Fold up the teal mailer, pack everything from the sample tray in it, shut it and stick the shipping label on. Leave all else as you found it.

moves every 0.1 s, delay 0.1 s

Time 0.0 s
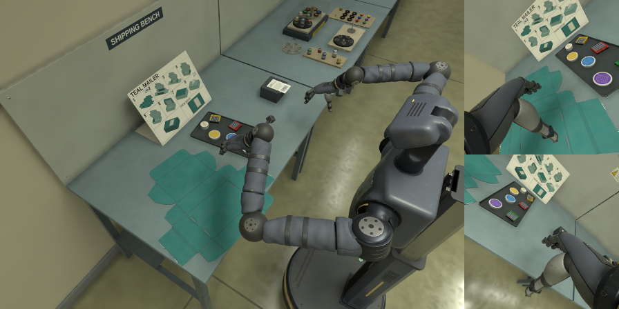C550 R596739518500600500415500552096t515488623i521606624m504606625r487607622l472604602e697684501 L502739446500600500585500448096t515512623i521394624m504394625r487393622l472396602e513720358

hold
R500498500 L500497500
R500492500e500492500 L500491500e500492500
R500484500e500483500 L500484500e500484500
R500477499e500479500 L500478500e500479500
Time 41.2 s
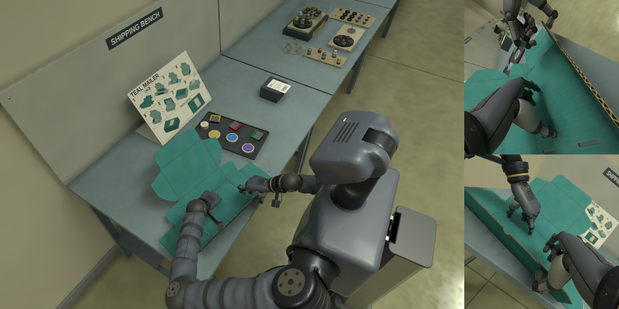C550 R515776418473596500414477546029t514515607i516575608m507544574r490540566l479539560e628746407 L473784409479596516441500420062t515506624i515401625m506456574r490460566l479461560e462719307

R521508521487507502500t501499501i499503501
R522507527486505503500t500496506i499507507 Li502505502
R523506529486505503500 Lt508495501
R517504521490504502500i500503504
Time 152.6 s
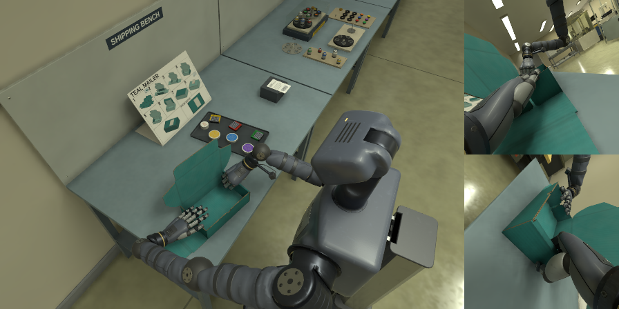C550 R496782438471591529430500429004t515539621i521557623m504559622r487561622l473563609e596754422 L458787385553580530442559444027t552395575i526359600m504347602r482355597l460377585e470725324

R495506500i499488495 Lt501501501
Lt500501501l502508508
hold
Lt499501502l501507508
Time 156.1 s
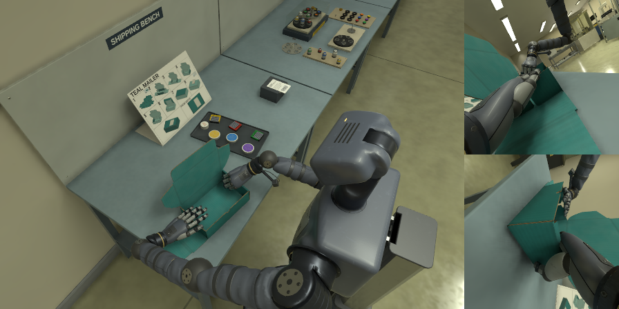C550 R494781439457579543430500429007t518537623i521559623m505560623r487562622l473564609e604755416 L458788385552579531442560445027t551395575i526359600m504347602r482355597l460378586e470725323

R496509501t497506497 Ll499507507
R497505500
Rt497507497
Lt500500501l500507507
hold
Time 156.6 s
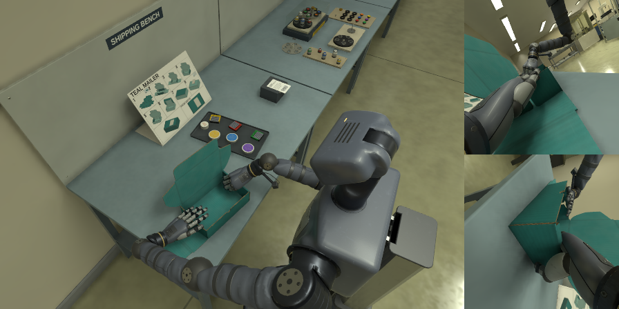C550 R494783439456579544429500429007t516537622i521558623m505559623r487562622l473564609e604755415 L458788385552580530441560445027t551395574i526359600m504347602r482355597l460378586e470725324

R496503501i500499500 Lt500501501
R496505501t498508497 Ll499507507
R497507501
R497507501t498508497
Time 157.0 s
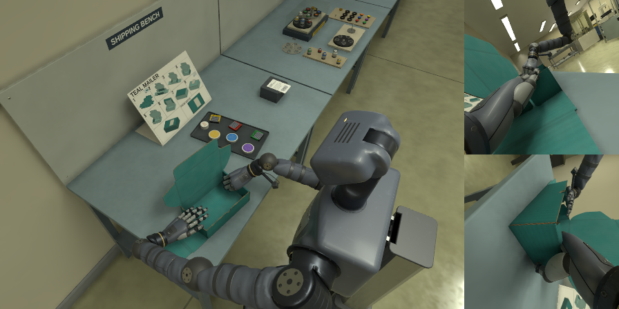C550 R494783439456579543429500429007t515537622i521559623m505559623r487562622l473564609e604755415 L458788385552580530442559445027t551395574i526359600m504347602r482355597l460378586e471725324

Rt498508497 Lt500501502
hold
hold
R496503502504499503500
R495500502507499507500
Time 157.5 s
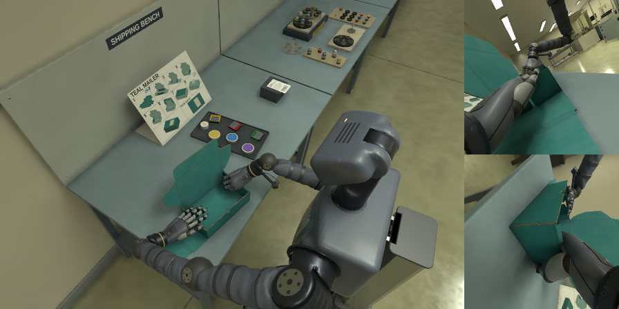C550 R494783439456578545429500429007t515537622i521559624m505559623r487562622l473564609e604755415 L458788385553580530442559445027t551395574i526359600m504347602r482355597l460378585e471725324

R495498503508499509500t499509498
R495497502508499508500 Ll500506507
R496502501t499509497
R497507501503500503500
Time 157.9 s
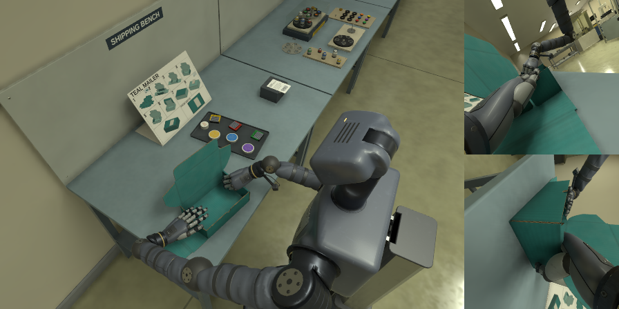C550 R493781440449570551429500429007t516537622i521559624m505559623r487562622l473564609e607755413 L458788385553580530442559445027t551395574i526359600m504347602r482355597l460376584e470725324

R497508500
Rt498510496 Lt500501502
hold
hold
Rt500502500i500502501m499503502r500497499l500497500
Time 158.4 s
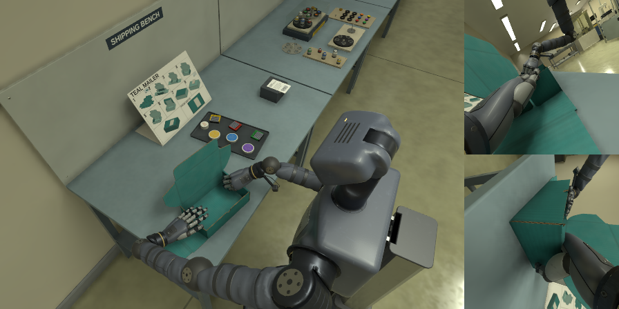C550 R493781440450570551429500430008t515537622i521559624m505559623r487562622l473564609e607755412 L458788385552580530442559445027t551395574i526358600m504347602r482355597l460376584e470725324

Rt501513496i500496499m499499501
Rt503525489i499489495m500495498
Rt503528487i499487495m500494497 Li500499499l500508509
Rt503525489i500491497r500498500l499498500
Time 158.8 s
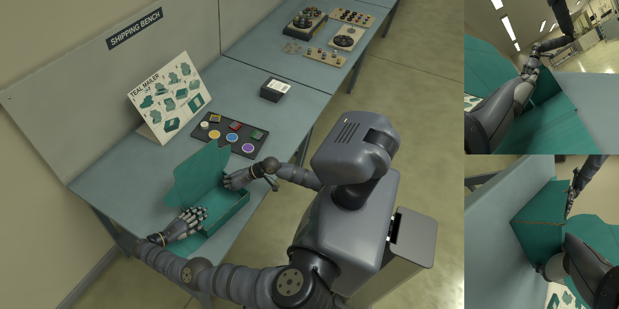C550 R493781440450570551429500430005t516538622i520556623m504558623r487559621l473561609e607755412 L458788385552580530442559445027t551395574i526358599m504347602r482355597l460376584e470725324

R497507500501498502500t502523490i500492497m500498499 Li500499498l500508509
Rt502520492i500493498m500498500 Ll500508508
Rt501516494i500496499m500500501
Rt501513496i500498500m500501501r500498499 Li500499499l499509508
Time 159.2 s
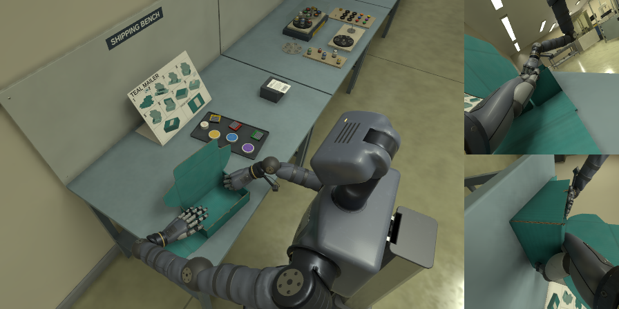C550 R493781440450570551429500430005t516537623i521556623m504558623r487558622l472559609e607755412 L458788385552580530441559445026t551395574i526360601m504347602r482355597l460377585e470725324

Rt500509497i500499500 Li500499499l499509508
R497508501t500506498i500501500m500502500r500499500 Ll499509509
Rt499504499i500502501r500501500 Li501497497
R497507501t500502499 L502511498l500508508
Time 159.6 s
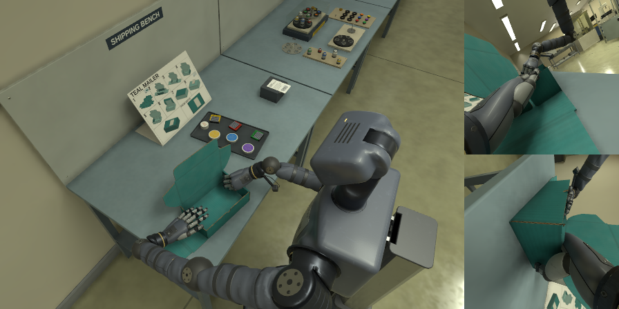C550 R493781440449570551429500430008t516536623i521558624m504559624r487558621l472559609e607755412 L458788384553580530442559445026t551395574i526359600m504347602r482355597l460379586e471725324

R498505501t500501500i500499500m500499500r500499500 L502508498i500499499
R498503501t500501500i500499499m500499500r500500499l500501500 L502505497i500499499
R498501501t500499500i500500499m500501500r500502500l500503500 L502503497l500507507
R498499501r500502500 L502502498i500499498
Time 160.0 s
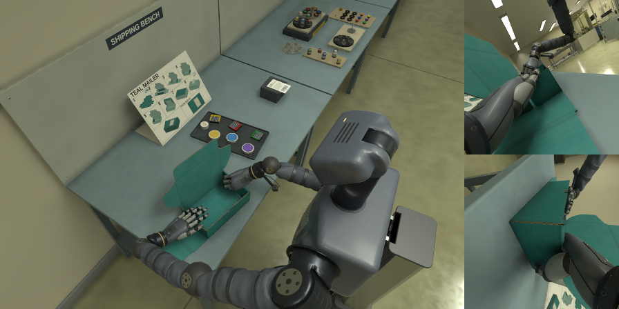C550 R493781440449570551430500429010t516534624i521559624m504559624r487558621l472560609e607755412 L458787384553580529442559444028t551395575i527357598m504347602r482355597l460381589e470728318

Ll500504504e498498497
L502503499l501503503
Rt500502499 Li500500499
Lt500500499l501502502
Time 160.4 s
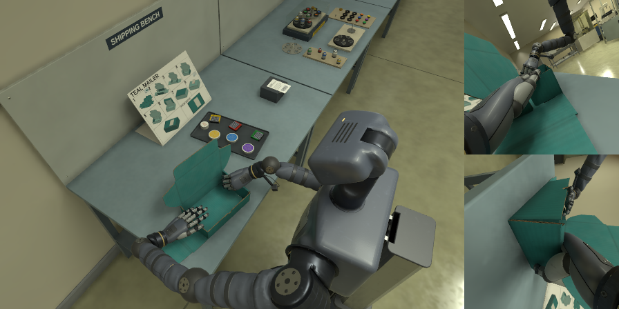C550 R493780440448569551430500429013t516533624i521560624m504561624r487560621l472562609e607755412 L458786384553580528442558443027t551396576i526359600m504347602r482355597l460383591e469727316

R500501501 Li500499499l501501502
Li501496495l501500501
Ri500498499 Lt502500500l502500500
Rt499502499 Lt504500500l502501501
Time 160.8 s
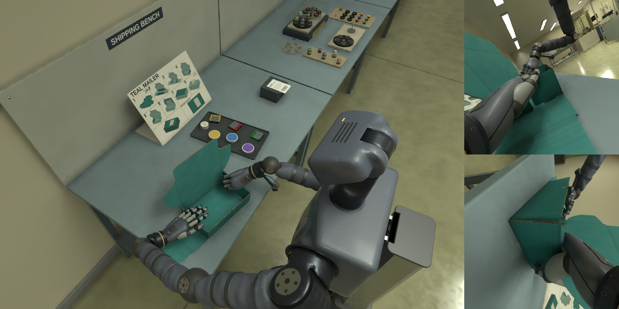C550 R493780440448568551430500429013t516533623i521561624m504561624r487560621l472562609e608755412 L458786384553580528442558443027t551396575i527359600m504347602r482355597l460380589e469727316

Lt502500500
Lt502500499l501499499
Rt500502500i499498500 L501503499l500499499
Ri499497500 L499503500500500501500l500499499
L497503503503500504500
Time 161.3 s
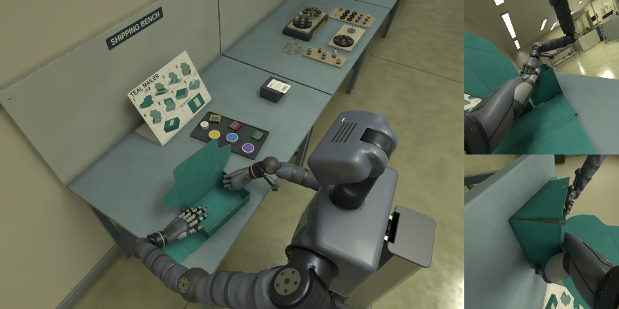C550 R493781440448569551430500429012t515533623i520560624m504561624r487560621l472562609e608755412 L458787384553580527442558442027t555396574i527359601m504347602r482355597l461377586e469727317

Ri500497499
L499502501t500501501l499500500
R499503501t500503499e502498503 Lt500501502
R499505501
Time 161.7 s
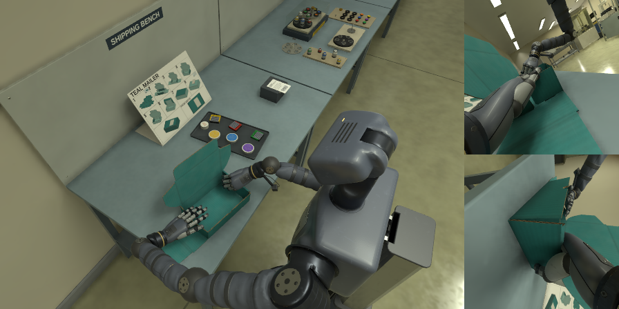C550 R493781440448568551430500429011t515534623i520559624m504561624r487560621l472562609e608755413 L457787385551581530441558444027t556395573i527359601m504347602r482355597l461377585e469727317

R500507501 Ll499500500
R500509501 Lt500501502l499500499
R500509501t500498501i501504501m500501501r500502500l500502500 Lt501502502
Rt501505499i501501500r500498500l500498500
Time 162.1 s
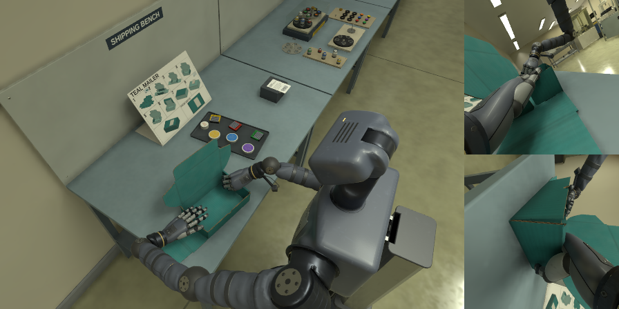C550 R493781440448569551429500429011t515533623i520558624m504561624r487560621l472562609e607754413 L457787384551581530441558444027t556396574i527359601m504347602r482355597l460377585e469726318

Rt502515495i500495498m500498499 Lt500502502l500500501
Rt503524491i499489497m500495498 Ll500500501
Rt503521492i499492497 Lt501502502
Rt503519493i500492498r500499500l500499500 Lt503502502
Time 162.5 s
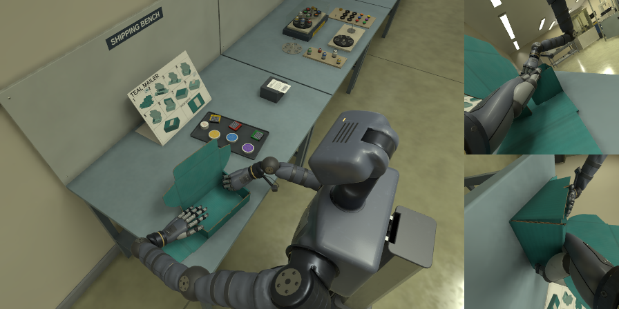C550 R493781440450570551429500430008t515536623i520558624m504559623r487558621l472560609e607755413 L457787385551581530441558444028t555397574i527359601m504347602r482355597l460376585e469726318

Rt502516495i500494498 Lt504502501
Rt502512496i500496499m500499500 Ll500500499
Rt502508497i500498499m500501500r501499500 Lt501501501
Rt501505499i500499500m500501501
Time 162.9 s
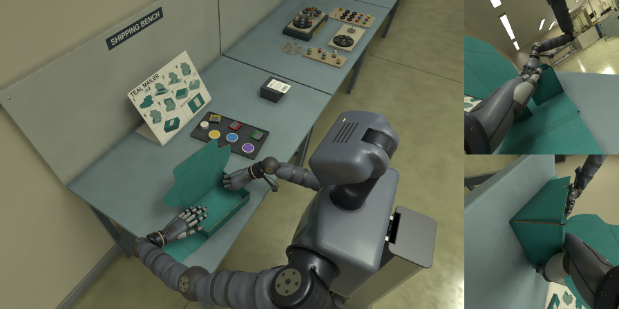C550 R493781440450570551429500430008t515535623i521558624m504559624r487558621l472559609e607755412 L457786385551581530441558444029t557397574i527359601m504347602r482355597l460378586e469726317

Rt501503499i500501500m500502501 Lt500500501l500499498
hold
Rt501502499 Lt498500501l500499497
Rt501504499 Lt497499501l499499497
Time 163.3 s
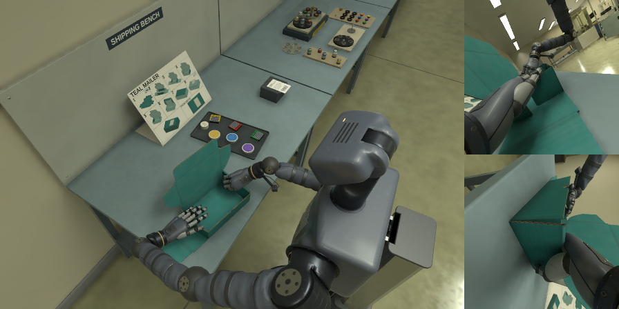C550 R493781440449570551429500429011t515534623i521559624m504561625r488558622l472559609e607755413 L457786385551581530440558444028t557397575i527359601m504347602r482355597l461378587e469726317

Rt501508498i500498500m500499500 Lt497499501l499499496
Rt502510497i500496499m500498499r500499499 Ll499498496
Rt502511497 Lt499500501l499497494
Rt501510497l500499500 Ll500499500
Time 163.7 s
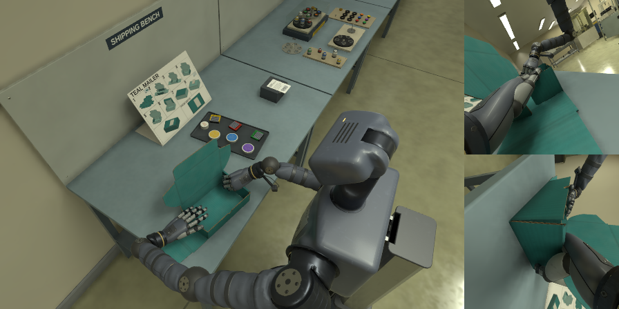C550 R493781440449570551429500429010t515534623i521558624m504559624r488557621l472559609e607755413 L457787384551581530441558444027t554395574i527359600m504347602r482355597l460376583e469727317

Rt501509498 Ll500502503
Rt502519493i499492497m500497499 Lt498500502
R500506501t504531485i499485494m501493497r500497499 Lt500501502
R500505501t505535482i499483493m501492497r500496499 Lt498500502
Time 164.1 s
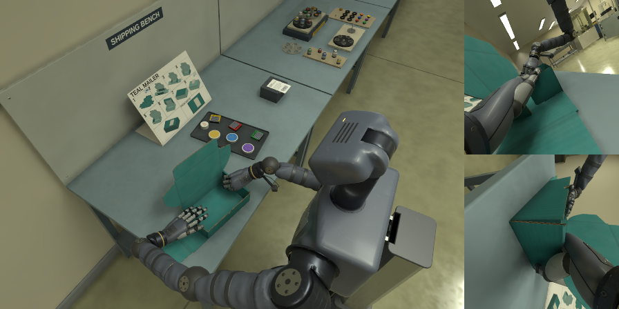C550 R493781440450570551429500430008t515535623i520558624m504558624r488558621l472558609e607755413 L457787384551581529441558444027t554395574i527359600m504347602r482355597l460378585e469727318

Rl500499500 Lt496500502
R499505500t505534482m500494498r501496499 Lt498501502
Ri500485494l500499500 Lt501502502
Rr501495498 Lt504502501
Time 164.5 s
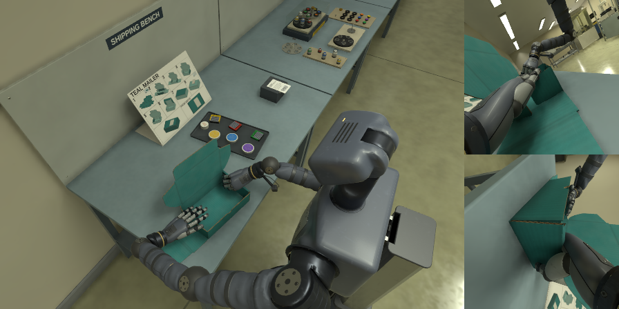C550 R493781440450570551429501430004t515537623i520555623m505556623r488556621l472558609e607755412 L457787385551581529441558444027t552395575i527359600m504347602r482355597l460378585e469727317

Lt502501501
Lt502501501
Lt502502501
hold
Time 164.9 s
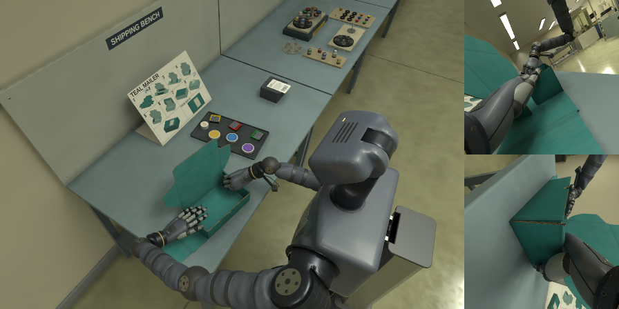C550 R493781440450570551429501430004t515537623i520555624m504556623r488556621l472557609e607755412 L457787385551581529441558444027t555396575i527359600m504347602r482355597l460378585e469726318

Lt502502501
Lt501501501
Lt502501501
Lt500500501
R499506501 Lt501501501
R499508501
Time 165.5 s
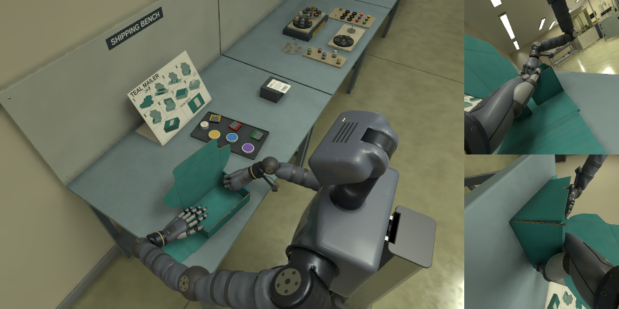C550 R493781440450570551429500430004t515537623i520555624m504556623r488556621l472557609e607755412 L457787385551581529441558444028t555396574i527359600m504347602r482355597l460378585e469726318

R499509501t503524490i500490496m500496498r500498499 Lt502501501
Rt501506498i500498499m500499499r500499500 Lt503502501
Rt500499500i500501500m500501500r500501500l500501500 Lt501501501
Rt500498500i500503500m500503500r500503500l500503500 Lt501501501
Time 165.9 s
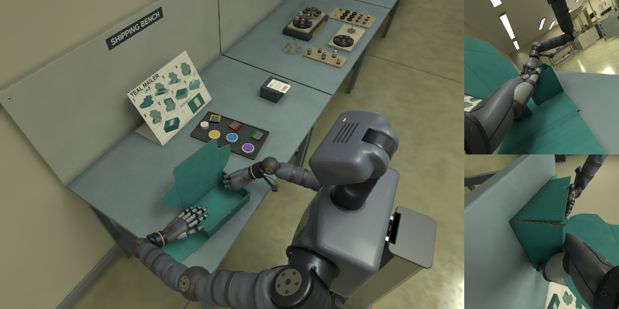C550 R493782440450570551429500430006t514535623i520555624m504556623r488556621l472557609e607755412 L457787384551581529441558444028t556396574i527359600m504347602r482355597l460378585e469726318

Rt501498499i500504500m500504500r500504500l500504500
hold
Ri500501500l500502500
hold
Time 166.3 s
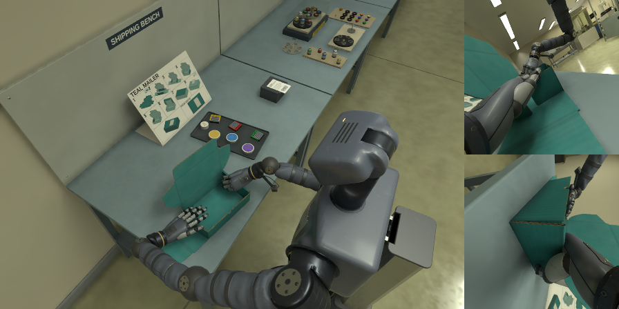C550 R492782440449570550429500429013t515532623i520559624m504560623r488560621l472561609e607755413 L457787384551581529441558444028t556396574i527359600m504347602r482355597l460378585e469726318

Ri500499500
Lt500501502
hold
hold
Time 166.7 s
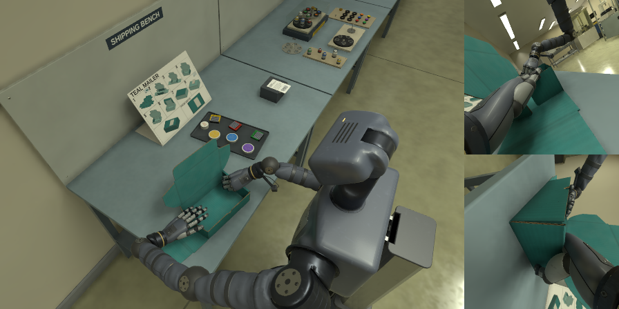C550 R492782440449570550429500429012t515532623i520558624m504560623r488560621l472562609e607755413 L457787384551581529441558444028t555396575i527359600m504347602r482355597l460378585e469726318

hold
Rt500493501i500507501m500506501r500508500l500509500
Rt500491502i501509501m500507501
Rt500493501i501508501m500506501r500507500l500507500 Lt502502501
Rt500498501m500503501
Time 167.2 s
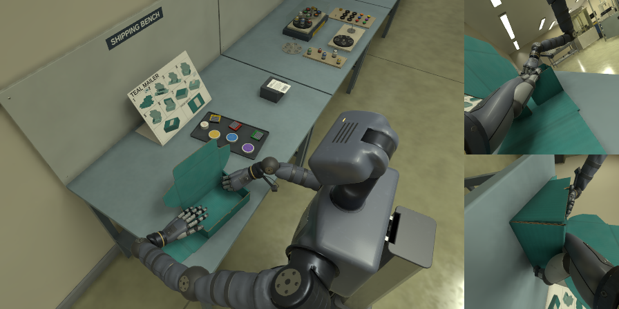C550 R492782440449570550429500429026t515525624i520565625m504566624r488567621l472570610e607755413 L457787384551581529441558444028t555396575i527359600m504347602r482355597l460378585e469726318

R501508502503499501500i501502501m500502501
R502509503506499498500
R502510504507499497500 Lt504502501
R501511503
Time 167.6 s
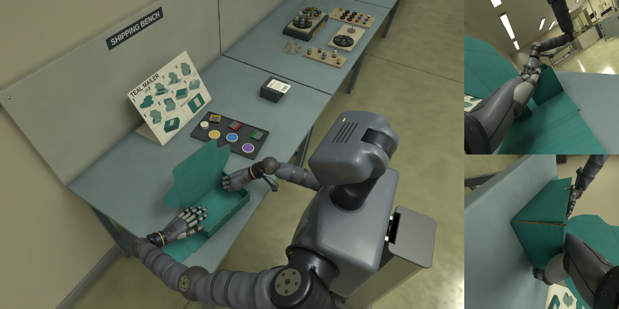C550 R493782440451570553430504429029t515525625i521569626m504568625r488569621l472571610e606755412 L457787384551581529441558444028t555397574i527359600m504347602r482355597l460378585e469726318

R501511503503500501500
R501511503
Lt502501500
hold
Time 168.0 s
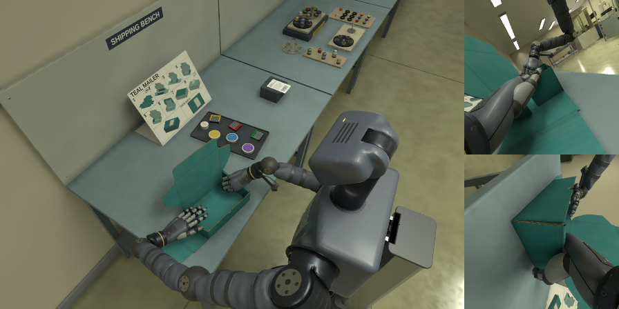C550 R493782440453571553429506429029t515525625i521569626m504569625r488569621l472571610e605755412 L457787384551581529441558444029t557397574i527359600m504347602r482355597l460378585e469726318

hold
R501507503 Lt499500501
R501503503 Lt498500501l501501501
R500499503 Lt497500501
R500495502 Lt500501501l501501501
Lt500501501l500500501
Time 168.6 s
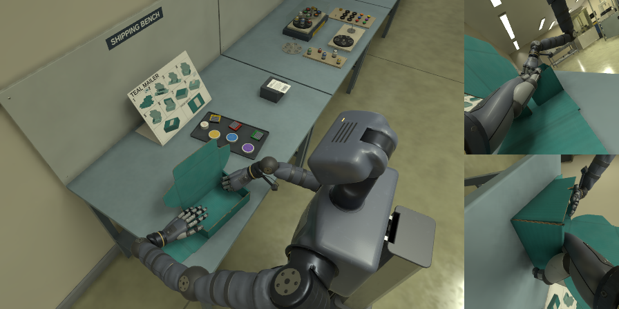C550 R493781441453569554429507429029t515525625i521569626m504569625r488569621l472571610e606755412 L457787385551581529441558444028t555396574i527359600m504347602r482355597l461379586e469727317

hold
R500500500501499501500 Lt495499502
Lt502501501l499499499
Lt496499501
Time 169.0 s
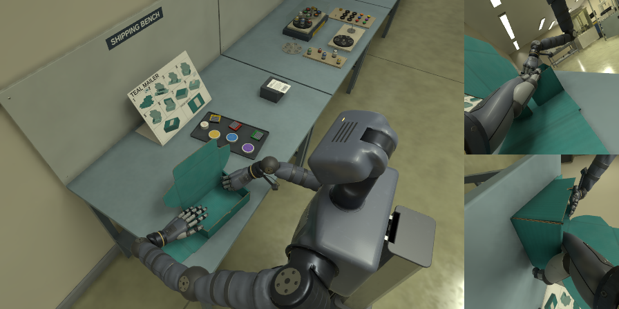C550 R493780441451568555430507429029t515525625i521569626m504569625r488569621l472571610e606755412 L457787385551581530440558444028t554396575i527359600m504347602r482355597l461377585e469727317

Lt499500501
Lt499500501l499499499
Lt499500501i500498497
R500500500
R501500500 Lt498500500
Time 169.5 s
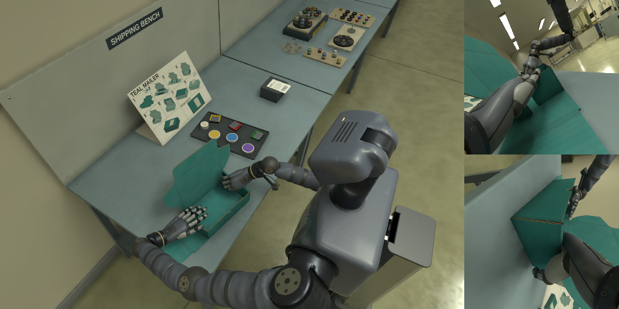C550 R493780441451568555430507429029t515525625i521569626m504569625r488569621l472571610e606755412 L457787385550581530440558444027t553396575i527359600m504347602r482355597l460375582e469727317

hold
R500500500 Ll500501502
Lt501500500
hold
R501496500497500498500t500499500i500502500m500502500r500501500l500502500 Ll500501501
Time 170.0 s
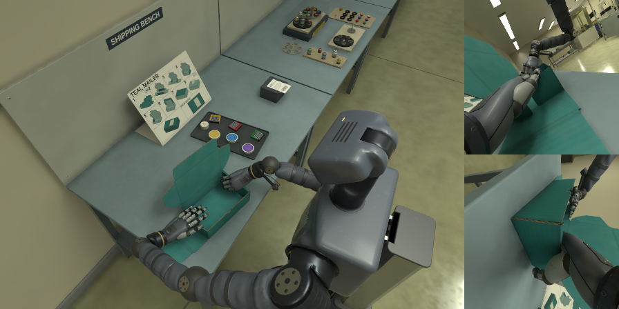C550 R494780441451568555430507429029t515525625i521569626m504569625r488569621l472571610e607755412 L457787385550581530440558444027t553396574i527359601m504347602r482355597l460375583e469727317

R503488499490500494500e493499514 Lt499500501
R504483499486500491500t500498500i500502500m500502500r500502500l500502500 Ll500501501
R505482499485499490500 Lt498500501l500502502
R505481499485499490500t500497500i500502500m500502500r500503500l500502500 Ll500503502
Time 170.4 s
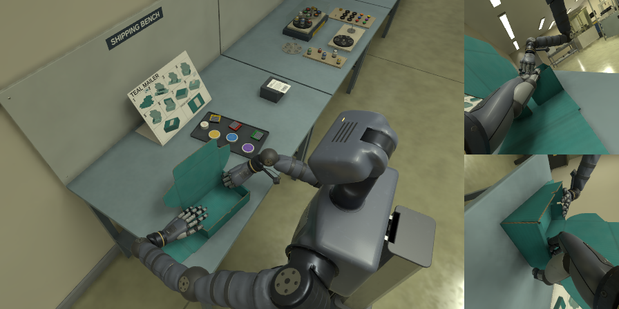C550 R496774440459582541431502428033t515523624i521571626m504571625r488571621l472573610e602754419 L457787385551581530440558444027t553395574i527359601m504347602r482355597l460377585e469727317

R505479499487500489500m500502500
R505478499488500488500t500497500i500503500m500503500r500503500l500503500 Ll500502502
R505479498488500487500
R508483499487500485500
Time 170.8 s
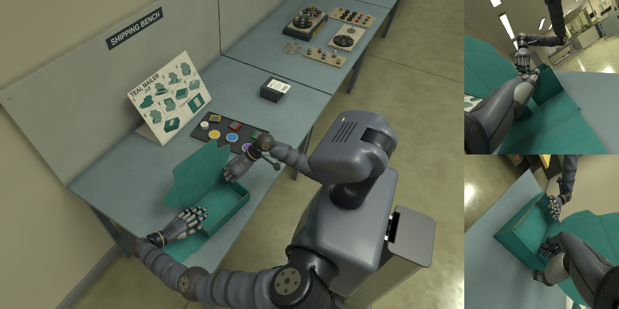C550 R499765438475594524431500427039t515520624i521574626m504574625r488574621l473576610e593753428 L457787385551581530441558444027t552395574i527359601m504347602r482355597l460379587e469727317

R513490502484500482500 Ll500501501
R513499503486500485500
R506506502
R501510500499500498500 Lt499500500
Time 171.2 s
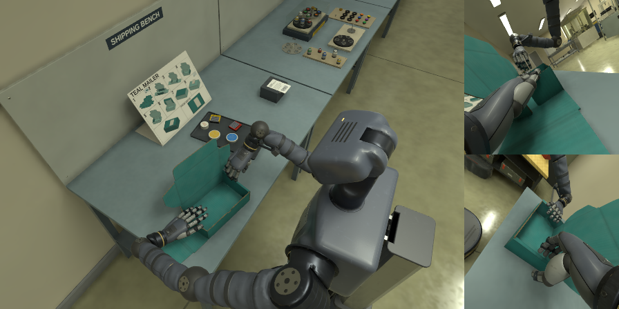C550 R504764438493600506431500427040t515520624i521574626m504574625r488575621l473577610e588750433 L457787385551581530440558444027t552395574i527359601m504347602r482355597l460380587e469727317

R500510499500500499500 Ll500499500
R500508500
R500510501i500501500 Ll500499499
R500511501 Lt501500500l500499498
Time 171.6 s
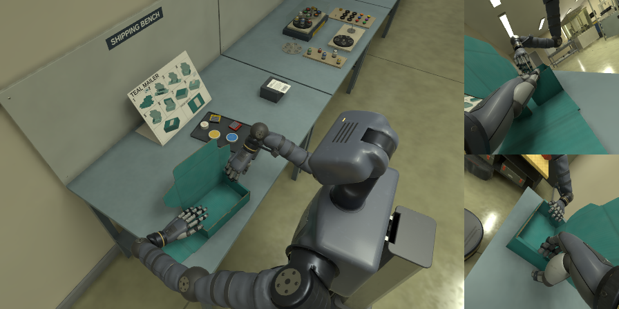C550 R504766438493600506431499427038t515520624i521573625m504573625r488575621l473577610e588751433 L457787385550581530440558444027t551395574i527359601m504347602r482355597l460378586e469727317

Rm500502501
Ri500502501 Ll500499499
Ri500503501 Lt499500501l500499499
Rm500503502
R501507502t500492500i500512501m500512502r500508500l500507500 L498493501l500500501
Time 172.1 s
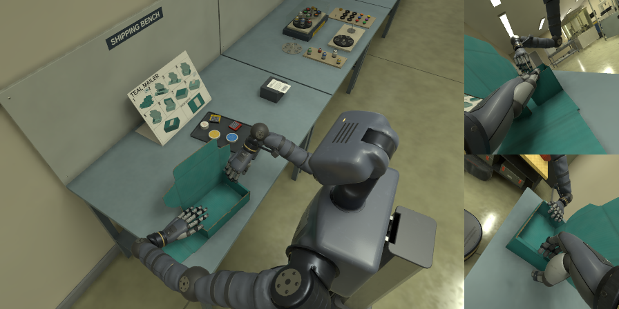C550 R504766438492600505431498427038t515520624i521573625m504573624r488575621l473577610e588751432 L457787384551581530441558444026t551395574i527359601m504347602r482355597l460377584e469727317

R501502502t500483500i500523500m500520502r500516500l500513499 L496479499
R499496500t500477500i500535497m500530500r500520500l500518497 L487471489498496504500t503501500
R497488497i500522498m500532498r500515500l500513496 L473471475495491509500t505501500l500501501
R495483494501501500500i500504500m500510499r500510500 L465475465492487514500
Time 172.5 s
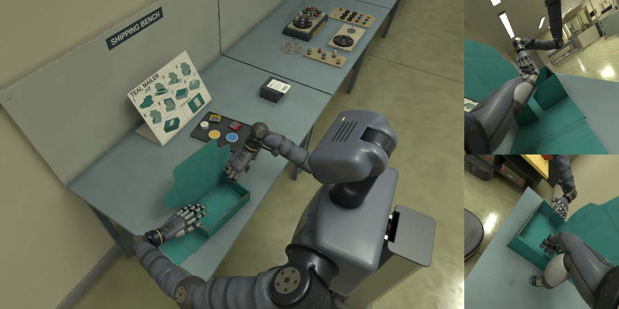C550 R504765438494600506431500428086t515500625i521603624m504598626r488593622l472593608e587750434 L453778382545584529440553440027t552395575i527359600m504347602r482355597l460377585e465726300

R491487489502501501500i500494502m500497500l500504498 L462481462490484516500
R488494487502502502500m500493501l500501500 L466486467491486514500
R487499487502502502500 L473490475494490510500t501500500e496484471
R486501486502502502500i500499500l500501500 L483494485497494506500
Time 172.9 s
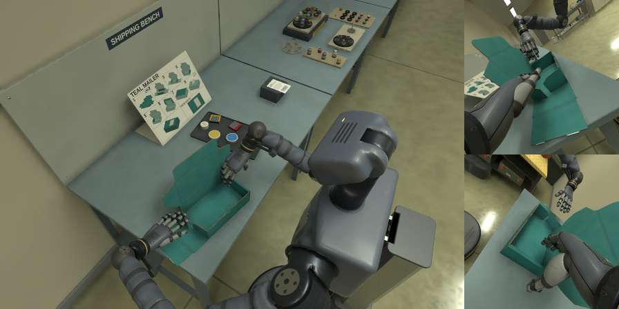C550 R500760434492599508429500429091t515495624i521600625m504600625r488600622l472598605e583751432 L437771366520595524445531422028t556396575i527359600m504347602r482355597l460377585e462719281

R486501486502502503500m500499500 L492498493t499500500
R486501485502502503500 Lt497499500
R487501485502503503500
R487501485503503503500 Lt499499500
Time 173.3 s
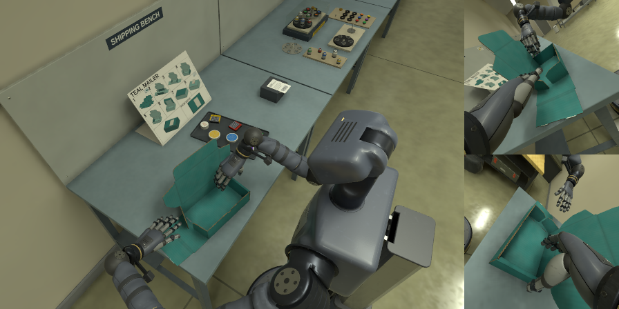C550 R493761427489599512427500431090t515495624i521599625m504599625r488600622l473598605e580752429 L433770364516596523447528420028t555396575i527359600m504347602r482355597l460377585e462718279

R487502485502502502500 Lt501500500
R487501487502501502500
R490501490501501501500 Lt501500500
R494501494 Lt502501500
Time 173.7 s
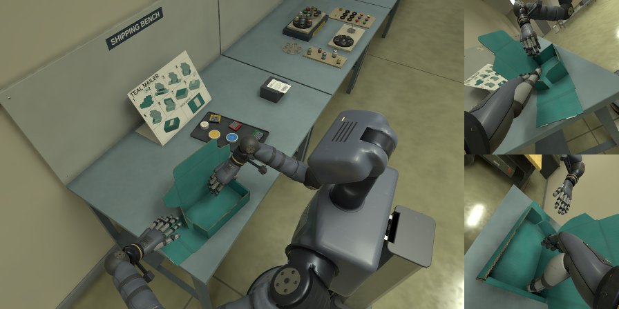C550 R487761422487598516425500434090t515495624i521599625m504599625r488600622l473598605e576753425 L433770364516596523447528420028t555396575i527359600m504347602r482355597l460377585e462718279

Lt499500500
hold
Lt499500500
hold
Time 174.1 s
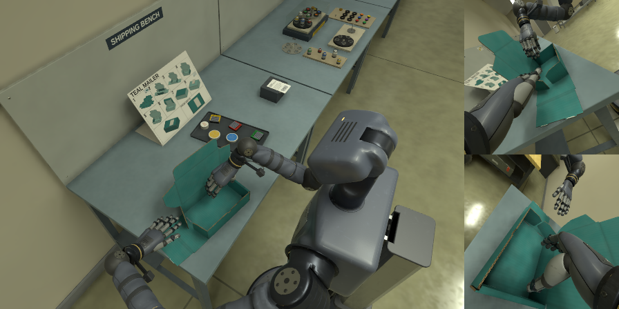C550 R486761421487598515425500434090t515495624i521599625m504599625r488600622l473598605e576753425 L433770364516596523447528420028t555396575i527359600m504347602r482355597l460377585e462718279

Lt501500500
hold
L501500500
hold
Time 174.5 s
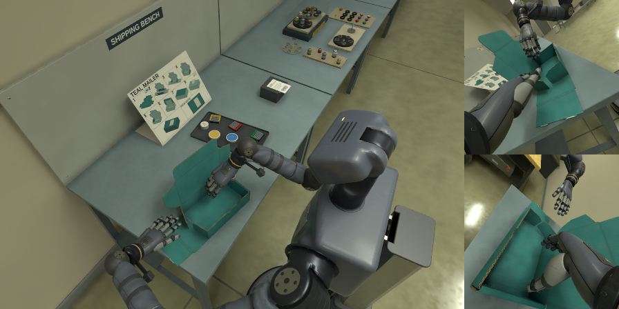C550 R486761421486598515425500434090t515495624i521599625m504599625r488600622l473598605e576753425 L433770364516596523447528420028t556396575i527359600m504347602r482355597l460377585e462718279

Lt501500500
hold
Lt499500500
Lt500500499
Lt509506503i498502502m500507507r500502502
Lt521528518i494513512m499545523r501525518l501507506
